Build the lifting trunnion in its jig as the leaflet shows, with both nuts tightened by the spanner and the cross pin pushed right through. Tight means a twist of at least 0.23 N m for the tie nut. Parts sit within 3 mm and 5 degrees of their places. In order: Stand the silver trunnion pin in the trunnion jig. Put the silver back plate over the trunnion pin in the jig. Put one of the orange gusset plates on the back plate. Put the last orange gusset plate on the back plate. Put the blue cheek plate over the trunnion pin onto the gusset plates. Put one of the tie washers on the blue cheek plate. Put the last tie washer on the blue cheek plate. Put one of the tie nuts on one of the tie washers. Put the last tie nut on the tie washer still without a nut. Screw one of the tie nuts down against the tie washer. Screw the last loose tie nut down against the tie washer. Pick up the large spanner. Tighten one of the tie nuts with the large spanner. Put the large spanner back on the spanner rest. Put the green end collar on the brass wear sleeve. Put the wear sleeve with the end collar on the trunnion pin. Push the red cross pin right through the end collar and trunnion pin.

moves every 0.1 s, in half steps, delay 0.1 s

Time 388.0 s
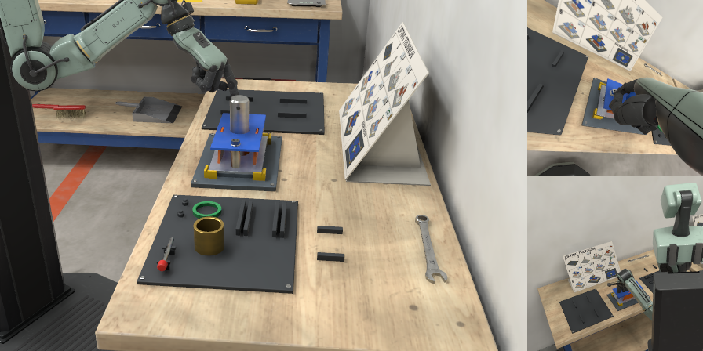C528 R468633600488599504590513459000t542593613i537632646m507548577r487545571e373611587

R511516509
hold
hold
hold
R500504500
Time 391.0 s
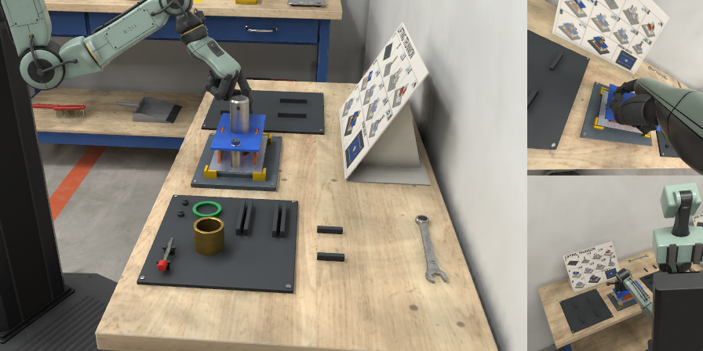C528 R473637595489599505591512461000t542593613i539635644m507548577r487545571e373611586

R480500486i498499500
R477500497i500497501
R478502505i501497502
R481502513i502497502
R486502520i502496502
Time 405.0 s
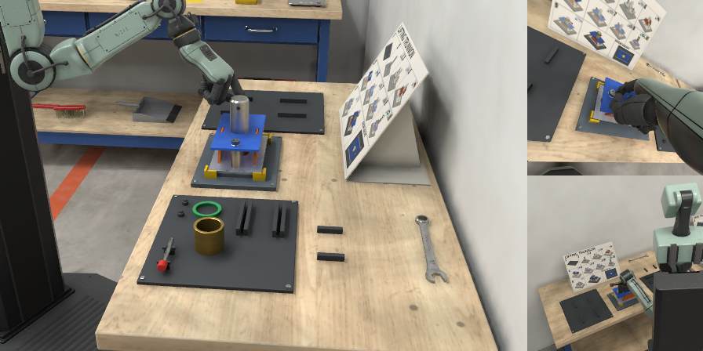C528 R468638593489599505591512460000t542593613i535636643m507548577r487545571e367612585

R491498526i502493503
R504498527
R515500523
R521500515i502501499
R525500505i501501499
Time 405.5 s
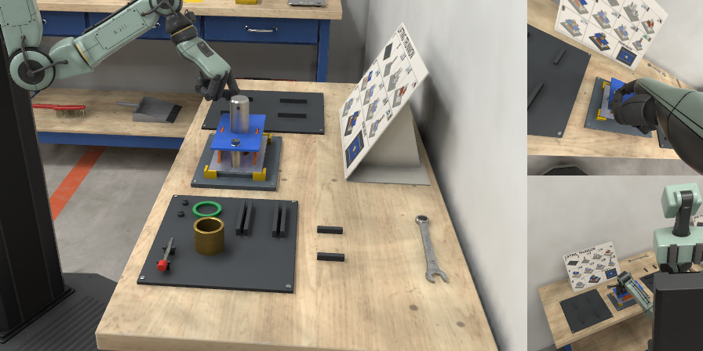C528 R468638599489599505591512460000t542593613i536626648m507548577r487545571e370611586

R527500496
R523500488i500506498
R512502482i500506498
R505500475i499508497
R494498472
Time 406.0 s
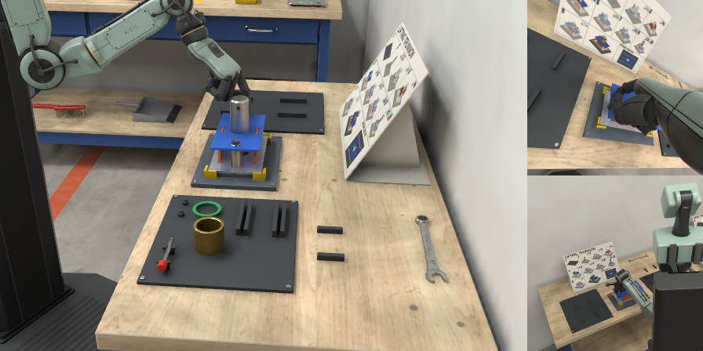C528 R473638597488599505591513461000t542593613i539631645m507548577r487545571e373611586

R486496476i498502499
R490498487i499500500
hold
R499500502i500497501
Ri500497502
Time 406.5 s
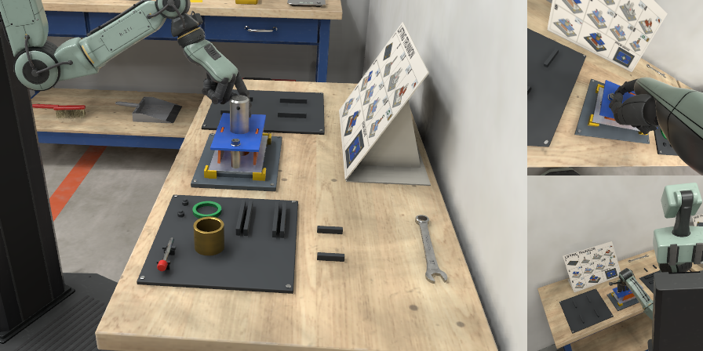C528 R472638593489599505591512460000t542593613i537635643m507548577r487545571e371611586

R498500499
R488502498i500496502
R477502499i500497501
R475500505i501496501
R480500512
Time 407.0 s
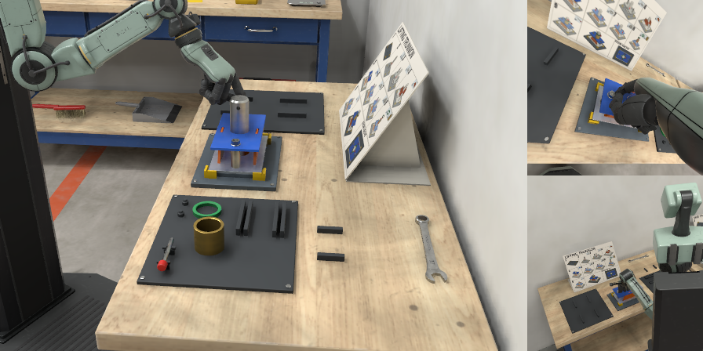C528 R469638592489599505591512460000t542593613i536634645m507548577r487545571e368611585

R489500520i502496501
R498500524i502498501
R507500526
R515500525
R525498517i503501499
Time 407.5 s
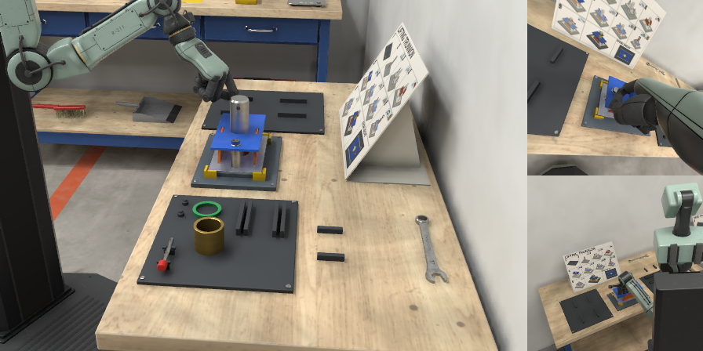C528 R467638597489599505591512459000t542593613i536627647m507548577r487545571e368611586

R528498507
R525500495i501504498
R520500485i500504499
R512500479i498502499
R505500475i497502499
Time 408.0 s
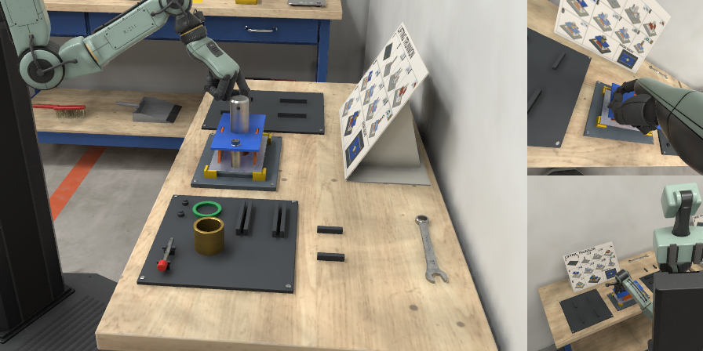C528 R473638597488599505591513461000t542593613i540631645m507548577r487545571e374611587

R495500478i497501500
R487500481i498500501
R480500486
R477500494i499498501
R476500504
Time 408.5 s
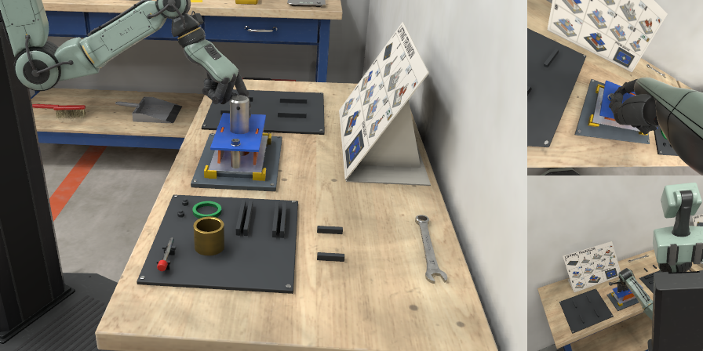C528 R470638592489599505591512460000t542593613i536634644m507548577r487545571e370611585

R479500514
R485502521i501498501
R495500525i502497501
R505500525
R514500524
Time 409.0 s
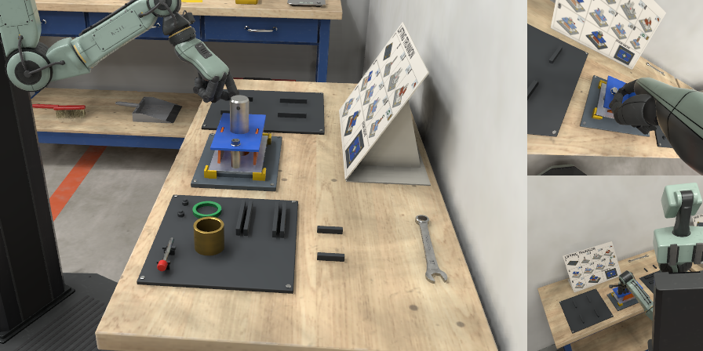C528 R466638596489599505590512459000t542593613i533630646m507548577r487545571e368611585

R523500519i505502499
R528500507
R528500494
R523500485i501504498
R514500480i500504498
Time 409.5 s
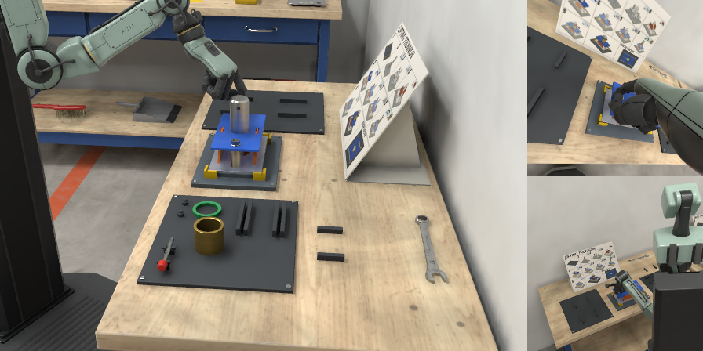C528 R472638599488599505591513460000t542593613i539630646m507548577r487545571e373611587

R505498478i499503499
R496500476i498501500
R486500479
R480502486i498498501
R475504495
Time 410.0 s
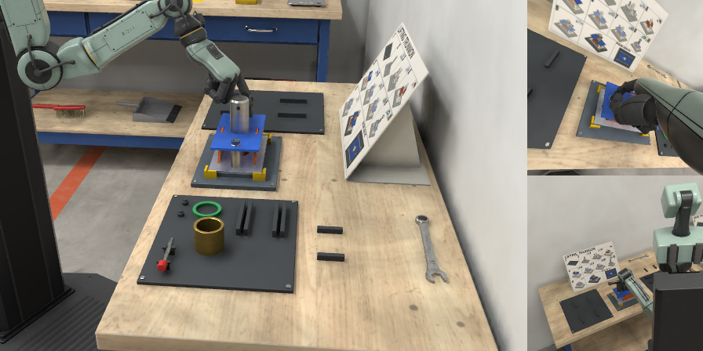C528 R472638593489599505591512460000t542593613i538634644m507548577r487545571e371611586

R475502505i499497501
R480498515i500496502
R486500520
R495498525i503497501
R505498525
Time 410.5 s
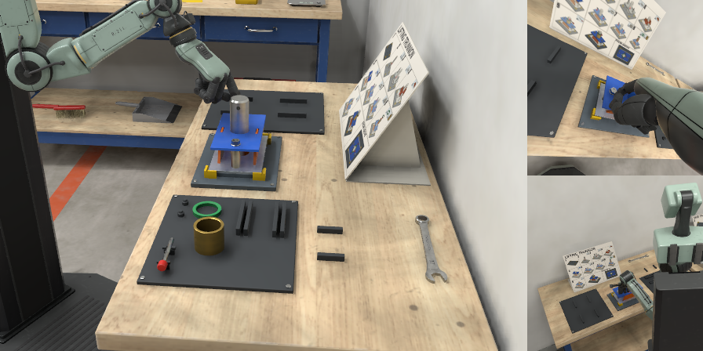C528 R466638595489599505591512459000t542593613i534630646m507548577r487545571e367612585

R515498523
R523500513i502503499
R525502505i502505498
R525504495i501506498
R523502485i500506498
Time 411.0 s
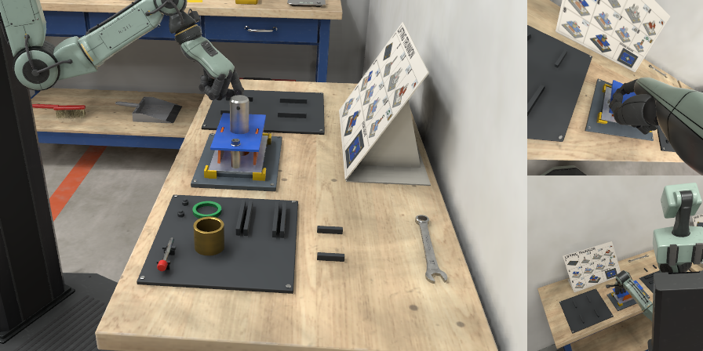C528 R470638599489599505591512461000t542593613i539627647m507548577r487545571e372611586

R515500479i499507497
R506498474i498507497
R495498475i497503499
R485498480i498500500
R480498486i499497501
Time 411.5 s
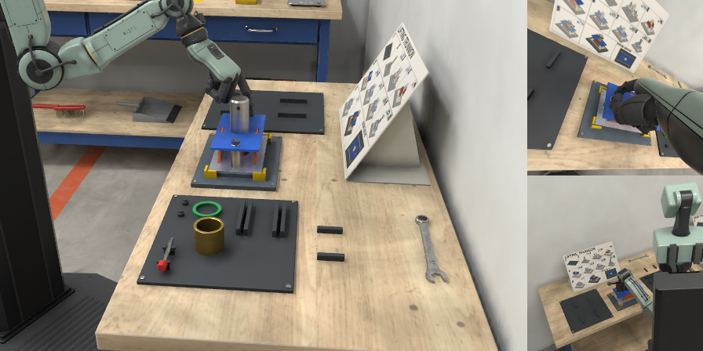C528 R472638593489599505591513460000t542593613i537635643m507548577r487545571e372611586

R478498492
R480500496i500498501
R481502498i500498501
R484498497
R490492497
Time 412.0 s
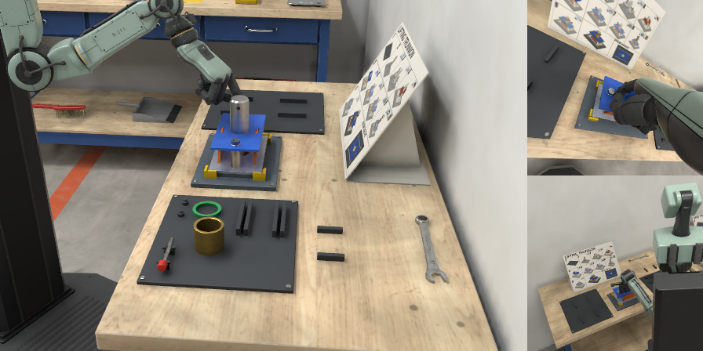C528 R467638592489599505591512460000t542593613i537632645m507548577r487545571e366612585

R497490497
R500488500
hold
hold
hold
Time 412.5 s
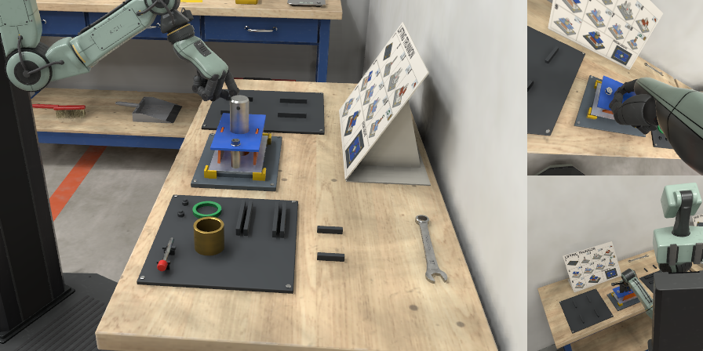C528 R466635591489599505591512460000t542593613i537632645m507548577r487545571e367612585

R502506501
R502512504
R500510510
R497506516
R498504522
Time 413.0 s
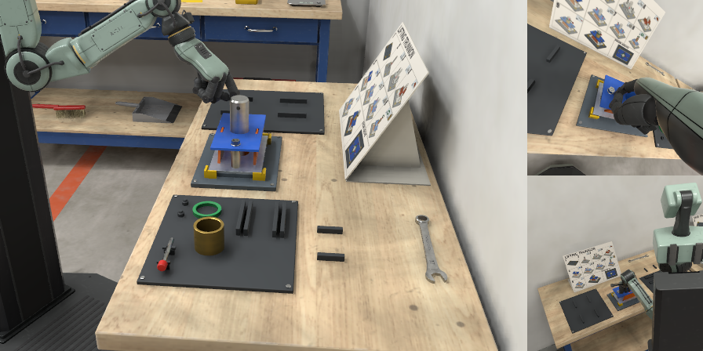C528 R466637593489599505591512460000t542593613i537632645m507548577r487545571e366612585

R501502524
R508502525
R518502522i503501500
R524500515i503503499
R525500505
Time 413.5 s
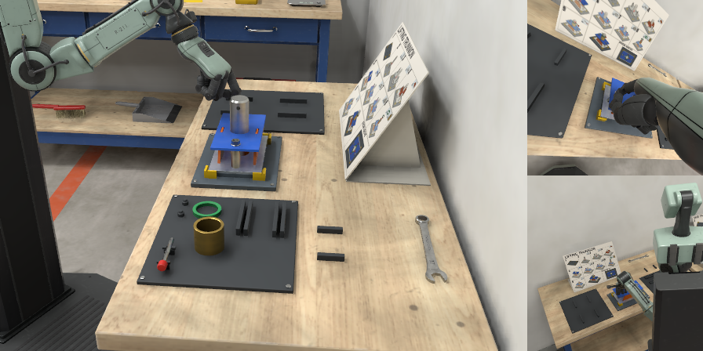C528 R468638599489599505591512460000t542593613i537627647m507548577r487545571e370611586

R524500496i502507498
R521498486i500506498
R514498480
R508498478i498502499
R499500479i498500500
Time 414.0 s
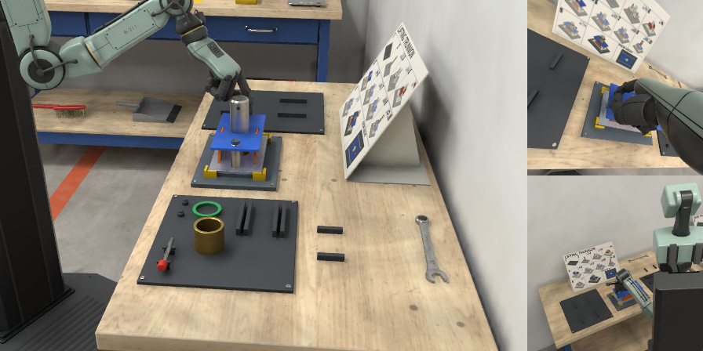C528 R473638596488599505591513460000t542593613i538634644m507548577r487545571e374611586

R492500481i499498501
R483500486i500497501
R477502494i500497501
R476502504
R477500512i500496502
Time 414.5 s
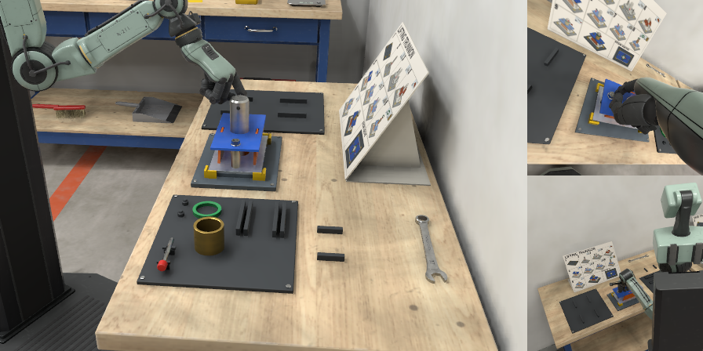C528 R469637593489599505591512460000t542593613i537636644m507548577r487545571e369611585

R482502522i500494502
R493504525
R501504527i503492503
R508502528i503491503
R515502525i507490504
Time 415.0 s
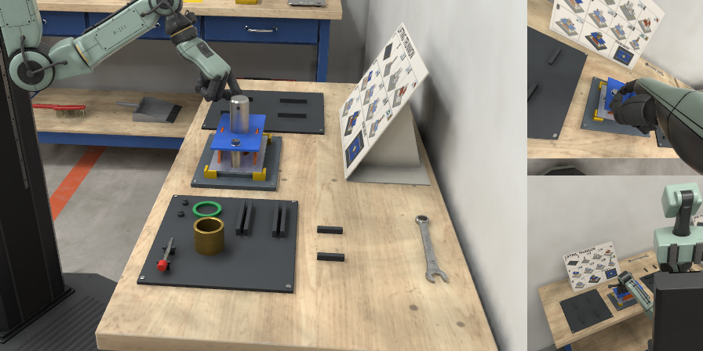C528 R468637597490599505590511457000t542593613i530640642m507548577r487545571e369611586

R522502521i509488504
R522506505i505490504
R520508491i503491503
R514504480i499501500
R506500477i498505498
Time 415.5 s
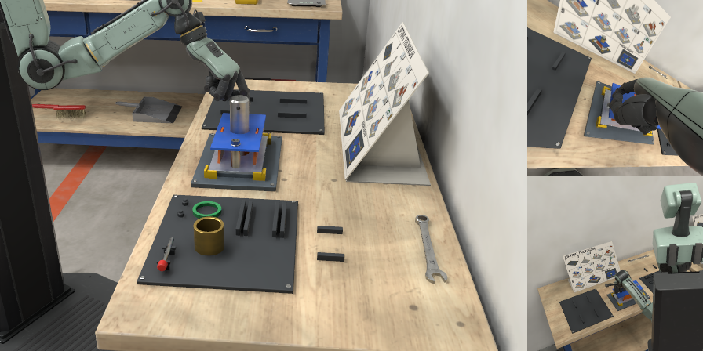C528 R473638598489599505591513460000t542593613i540625647m507548577r487545571e373611587

R498498477i498506498
R492498475i497505499
R487498474i496502500
R488498477i495499501
R493496484
